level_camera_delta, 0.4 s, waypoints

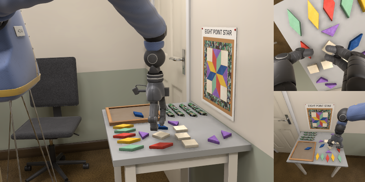R 58 389 1069, 0 100 1, 24 -1 97, 32, tips 0 -28 159, 15 26 160, -15 26 161. Base. Camera 446, -1 22 97, 100 4 0

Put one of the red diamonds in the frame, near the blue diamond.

R516514438499491500501t500500500i500500500m500500500 B500500500
